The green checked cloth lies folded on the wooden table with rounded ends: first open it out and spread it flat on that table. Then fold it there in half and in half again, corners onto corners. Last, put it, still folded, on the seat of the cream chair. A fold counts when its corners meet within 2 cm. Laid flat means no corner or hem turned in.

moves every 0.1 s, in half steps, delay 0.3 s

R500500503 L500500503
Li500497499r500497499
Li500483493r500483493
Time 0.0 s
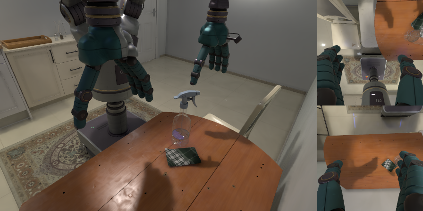C532 R462573371501600500567500574202t500381732i537616735m500616735r463616735e407432453 L556580460499600500432500427202t500620732i537383734m500383734r463383734e511437544

Li500472487r500472487
Li500463478r500463478
Li500474482r500474482
Li500481485r500481485
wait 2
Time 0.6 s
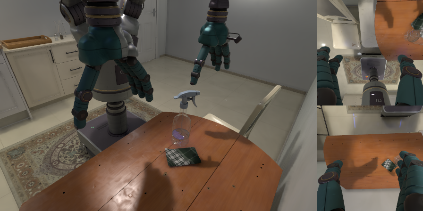C532 R462573371501600500567500574202t500381732i537616735m500616735r463616735e407432453 L557580460499600500432500427202t500619732i537345714m500383734r463345714e511437544

hold
Ri500504499r500504499
Ri500517493r500517493
Ri500527487r500527487
Ri500536478r500536478
hold
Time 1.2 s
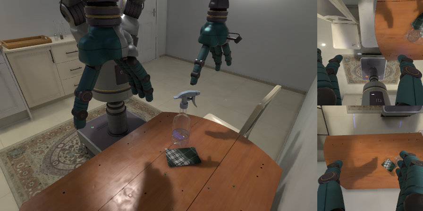C532 R462573371501600500567500574202t500381732i537622733m500616735r463622733e407432453 L557580460499600500432500427202t500619732i537336707m500383734r463336707e511437544

Ri500518487r500518487
Ri500510492r500510492
Ri500506495r500506495
hold
Re499506493
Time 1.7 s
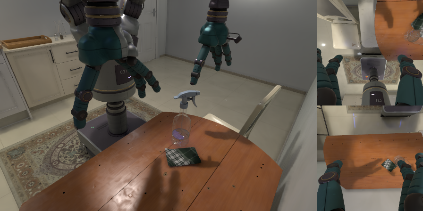C532 R462573371501600500567499574202t500380732i537660710m500616735r463660710e407432453 L557580460499600500432500427202t500619732i537336707m500383734r463336707e511437544

Re486508486
Re476510481
Re475512480
Re475512480
Re473514478
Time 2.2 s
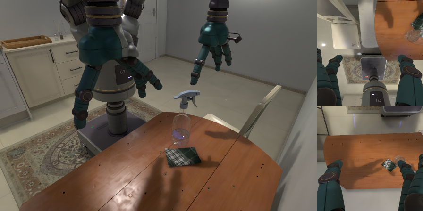C532 R462573371501600500567500574202t500381732i537664707m500616735r463664707e404433451 L557580460499600500432500427202t500619732i537336707m500383734r463336707e511437544

Re473514478
Re473516478
Re475516480
Re475518480
Re476518478
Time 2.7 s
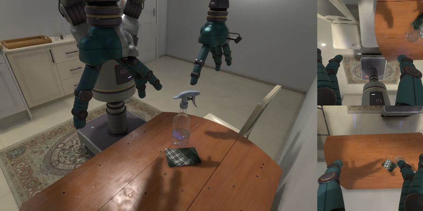C532 R462573371500600500567500574202t500381732i537664707m500616735r463664707e397435447 L557580460499600500432500427202t500619732i537336707m500383734r463336707e511437544

R504502501500514500500t500506500m500495500 L493502504500508500500t500495500m500506500
R509504497500536500500t500511500m500489500e507514487 L482502504500522500500t500489500m500511500
R516506493500558500500t500511500m500489500 L467502504500536500500t500489500m500512500
R516506490500576500500t500509499m500489499 L459502504500544500500t500490500m500511500
R520506489500584500500t500507500m500489500 L452500502500548500500t500493500m500511500
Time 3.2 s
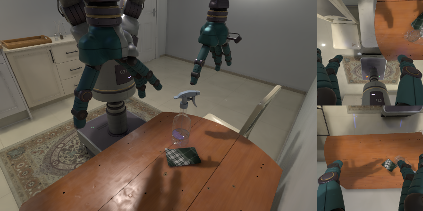C532 R463573370500600500575500566195t500387732i537664707m500610735r463664707e393438444 L555580460499600500428500431196t500614732i537336707m500390735r463336707e511437545

R521506490499586499500t500506500m500489500 L452502505500550500500t500494500m500511500
R521506490499584499500t500507500m500488500 L452502505500552500500t500494499m500511499
R520506489499584501500t500507500m500489500 L452502505499552501500t500493499m500511500
R521506490499584501500t500508500m500489500 L452502505500550503500t500492499m500512500
R523508489500584500500t500508500m500488500 L453502504501548501500t500492500m500513500
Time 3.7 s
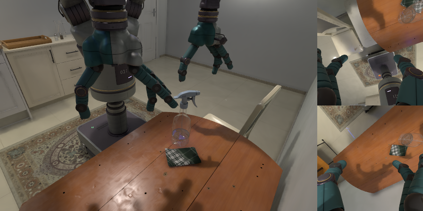C532 R468574367501600500600499499164t500399732i537664707m500592735r463664707e401440443 L544581461501600500405501468165t500601733i537336707m500408735r463336707e510434548

R520506489499584499500t500508499m500488500 L453502504501548501500t500491500m500512500
R519506488497584500500t500509499m500488500 L453502504501550501500t500491500m500512500
R520506489497584500500t500509500m500488500 L453502504501550501500t500490500m500512500
R523506492497584500500t500509500m500488500e534518495 L455502505501550501500t500490500m500512500
R521508488497584500500t500510500m500488500 L453504504499550501500t500490500m500512500
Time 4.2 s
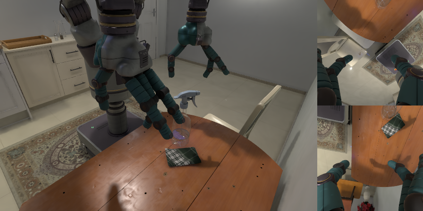C532 R472576364500600501576500435137t500410732i537664707m500575735r463664707e411442444 L533581461501600500400501508137t500591732i537336707m500425734r463336707e510432551

R523510489499582499500t500510500m500488500 L453502504499550501500t500490500m500512500e513506504
R526514492499580499500t500511500m500488500 L453502501501552501500t500490500m500512500e513508502
R533518496499578499500t500510500m500488500 L453502498501554501500t500490500m500512500
R538526499497576500500t500510500m500488500 L453504492501558501500t500490500m500512500
R544534502497572500500t500511500m500488500 L455504491501560501500t500488500m500512500
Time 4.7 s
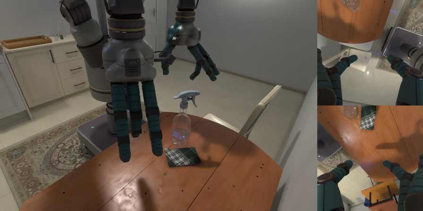C532 R478578360500600501511501401105t500423732i537664707m500557735r463664707e420447443 L522581461501600499414501552105t500577732i537336707m500444734r463336707e511431552

R548540503497568500500t500512500m500488500 L455504485501564501500t500488500m500512500
R554544506497564500500t500512500m500495500 L455504482500566500500t500488500m500505500
R558550511497562500500t500512500m500495500 L456502478500568500500t500488500m500505500
R565558515496558499500t500512500 L456502475500570500500t500488500
R570564518496556499500t500512500m500497500 L458504471500572500500t500488500
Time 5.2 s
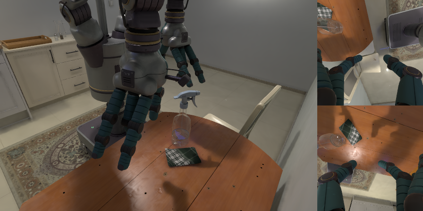C532 R488586359499600501447500415071t500439732i537664707m500539735r463664706e434455444 L510582458500600500454500589070t500561732i537336707m500462735r463336707e512434550

R575570519496554499500t500513500 L458504468500574500500t500488500e520534472
R576570521497552500500t500501500m500498500 L457504467500576500500t500499500m500501500e530544474
R576572521497550500500t500506498i500496504m500489497r500496504 L468502476499558501500t500494498i500504504m500511497r500504504
R561558516496540499500t500503500i500501500m500500499r500501500 L483504488499528501500t500497500i500499500m500499500r500499500
R532530510497520497500t500505500m500503501 L494502500499506501500t500495500m500497501
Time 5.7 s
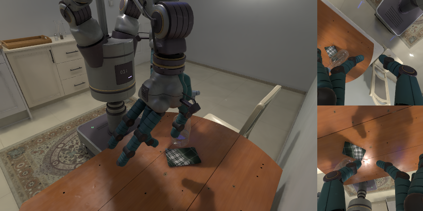C532 R505601363499600501412500453050t500457732i537664707m500535735r463664707e450469446 L500582450501600500517500598050t500544732i537336707m500465734r463336707e516441544

R507504504t500504501i500501499r500501499 Lt500496501i500499499r500499499
Rt500504499i500499500m500495499r500499500 Lt500497499i500501500m500505499r500501500
R497498503t500502500i500502498m500501500r500502498 L500500503t500491497i500505504m500516495r500505504
R499500501i500504496r500504496 Lt500499500i500496496m500499500r500496496
R499500501499500499500i500504496r500504496 Li500496496r500496496
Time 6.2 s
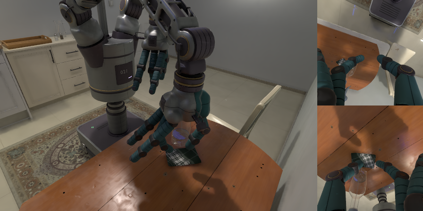C532 R516610365499600501403499475045t500461732i537662708m500534735r463662708e457477447 L496583448500600500537500593045t500539732i537337708m500466735r463337708e517443543

Ri500505495r500505495 Li500492493r500492493
Ri500506494r500506494 L500502506i500496496r500496496
Ri500504496r500504496
Ri500504496r500504496 Li500494494r500494494
Li500494494r500494494
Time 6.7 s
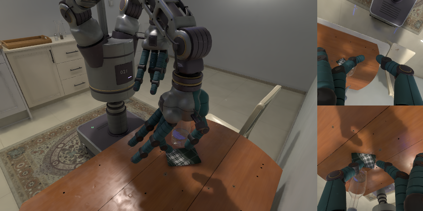C532 R515610365500600500403500475044t500462732i537659711m500535734r463659711e456476447 L496583448500600500537500593043t500537732i537341712m500466734r463341712e517443543

Ri500504496r500504496 Li500493494r500493494
R501502504i500504496r500504496
R508514509500502500500i500504496r500504496 L504500510500504500500
R518530513499506501500i500504496r500504496 L508500517500508500500i500496496r500496496
R528546520499510501500i500509492r500509492 L514502526500512500500i500498498r500498498
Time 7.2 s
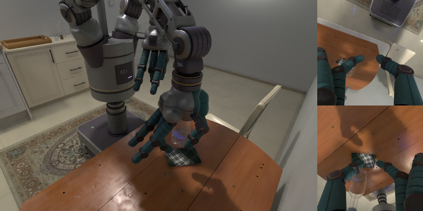C532 R516611365500600500403500475044t500462732i537656714m500535735r463656714e456476447 L496583448500600500537500593043t500537732i537338709m500466734r463338709e517443543

R534552523499510501500i500509492r500509492 L517502529500514500500i500498498r500498498
R531554523500510500500 L515502530500514500500i500496496r500496496
R527554519499508499500i500506494r500506494 L511500526500512500500
R515550513499506499500i500506494r500506494 L508500517
R507544507
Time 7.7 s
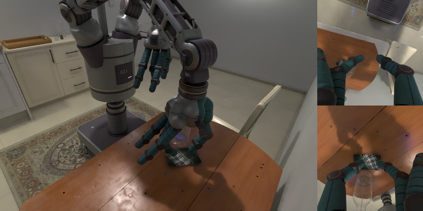C532 R522621369499600501402499482044t500462732i537659711m500535735r463659711e462485448 L500583453500600500546500589043t500537732i537339709m500466734r463338709e520441548

R500532503i500504496r500504496 L500502503
R499520501
Ri500504496r500504496
Ri500504496r500504496
Ri500504496r500504496
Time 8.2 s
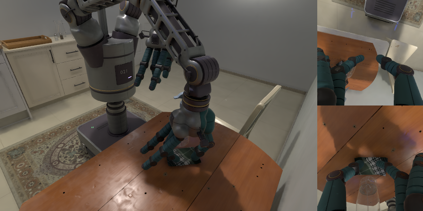C532 R524630370499600500401499484044t500463732i537657713m500535735r463657713e464491448 L501583455500600500548500588043t500537732i537339710m500466734r463339709e520441550

R497504503i500508493r500504496
Rr500504497
hold
Ri500506495r500506494
Rt500499501r500506494 L497500503
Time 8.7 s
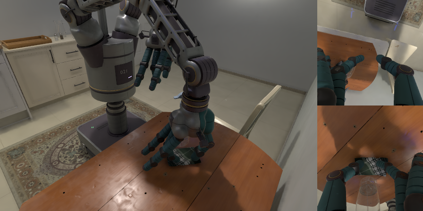C532 R524631370500600500401500484044t500463732i537659711m500535735r463654715e464491448 L501583455500600500548500588043t500537732i537339710m500466734r463339709e520441549

Ri500502498r500506494
Rr500511490
hold
Rr500507494
Rr500506494
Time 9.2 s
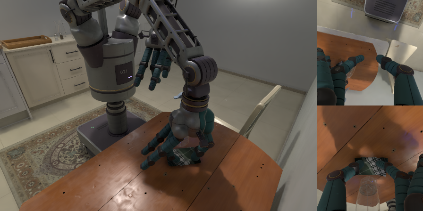C532 R524630370500600500401500484044t500463732i537664707m500535735r463657713e464491448 L500583455500600500548500588043t500537732i537339710m500466734r463339709e520441549

R496504499r500504496
R490502490t500498500
R483502477r500504496
R476502464
R468502464
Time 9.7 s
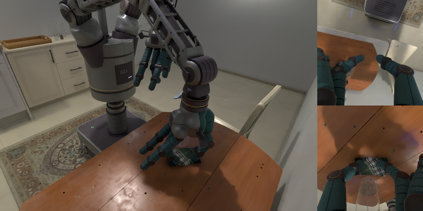C532 R523630369500600500401500485045t500462732i537664707m500535735r463661709e464491447 L500583455500600500548500588043t500537732i537339710m500466734r463339709e520441549

R459502473500502500500 L497502500
R452502491500504500500t500501500r500505495
R446502505499506501500 L496502499
R442500515499506501500 L496500499
R439500520499506501500 L494500497
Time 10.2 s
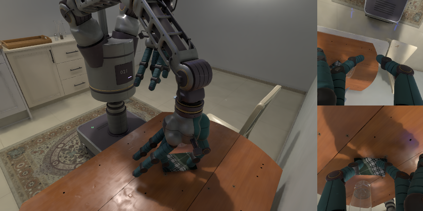C532 R516631362500600501401500486045t500461732i537664707m500535734r463661710e460492443 L500583455500600500548500588043t500537732i537339710m500466734r463339709e520441549

R439500520500506503500t500501500 L494502497
R442500520500506503500t500501500 L496502499
R442500520t500501500 L496502499
R440500522501504501500 L496500499
R440500522501506501500t500501500 L496500499
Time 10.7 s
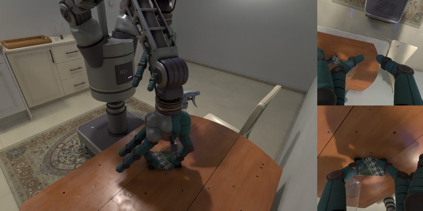C532 R500631366501600499400500491045t500462732i537664707m500535734r463661710e455479444 L499583454500600500548500588043t500537732i537339710m500466734r463339709e520442548

R442500520501508501500t500501500 L496500499
R442498520501506504500 L496502499
R440498519501506504500 L496502499
R442500520501506501500 L496502499
R442500520501506501500 L496502499
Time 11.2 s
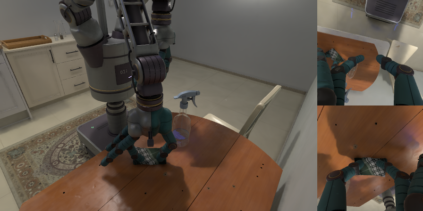C532 R487631370501600499400501496044t500463732i537664707m500535734r463661710e449469445 L498583453500600500548500588043t500537732i537339710m500466734r463339709e519442547

R440500522501506501500 L494502497
R442498520 L494502497
R450488518501504501500 L493506493
R470464509501504501500 L489512486500502500500
R473450490503508500500t500494500m500506500 L481524469500506500500
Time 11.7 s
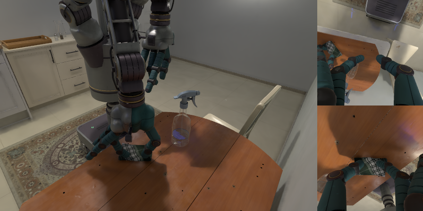C532 R472631375500600499400500500044t500463732i537664707m500535734r463661710e442462444 L497583451500600500548500588043t500537732i537339710m500466734r463339709e519442545

R457448461507516499500 L470536446499512499500
R432458435510526496500 L460546424497516500500e493560424
R420460421511530494500 L455550413497520500500
R418460421511530494500t500499500 L456550412497520500500
R419458423511530494500 L455550413497520500500
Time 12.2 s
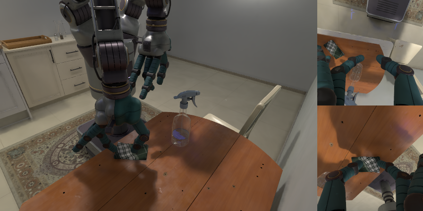C532 R461620370502600502401502512054t500458732i537664707m500540735r463661710e433456443 L491590441500600501554499584043t500537732i537339710m500466734r463339709e517450534

R420460424513530493500 L457550413496520499500
R425464425513530493500 L460550410496520499500
R432470433514528492500 L473548406494516500500
R444476445519526490500 L486548402494510500500
R455484457521522488500 L503546400493506498500
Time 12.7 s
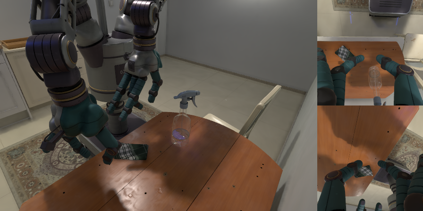C532 R440610349510599512408504540055t500457732i537664707m500541735r463661710e419462432 L479603416499600503570498572043t500537732i537339710m500466734r463339709e509469513

R467490463523520486500 L513546396e454602436
R472494471523516486500 L517542400
R475494477521514488500 L518540413494498497500
R483496486514510489500 L511528439
R490498496507506493500 L506512472
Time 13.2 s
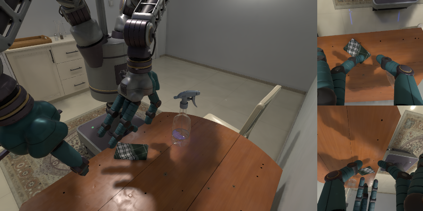C532 R431606339521594526417503555055t500457732i537664707m500541735r463661710e406480419 L480613392499600503572499569043t500537732i537339710m500466734r463339709e497493496

hold
L504496501
R501500504
hold
L499500501
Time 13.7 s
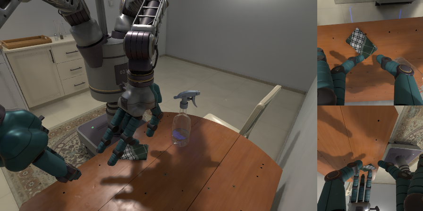C532 R428605337527591532420503560055t500457732i537664707m500541735r463661710e401489415 L481617384500600501572499569043t500537732i537339710m500466734r463339709e491502491

R500500503
hold
hold
L500498506
hold
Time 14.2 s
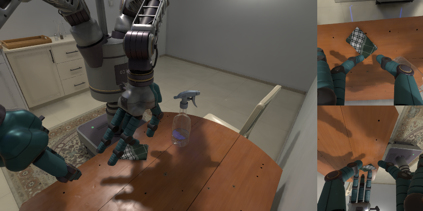C532 R428605337527591532420503559055t500457732i537664707m500541735r463661710e401489415 L481617384500600500572500569043t500537732i537339710m500466734r463339709e491501491

hold
L500500503
L499502501i500497497r500497497
L490516504500502500500t500497499i500499499m500504499r500499499
L483530505t500501500i500497497m500500501r500497497
L479546510500502500500t500498499i500497497m500504499r500497497
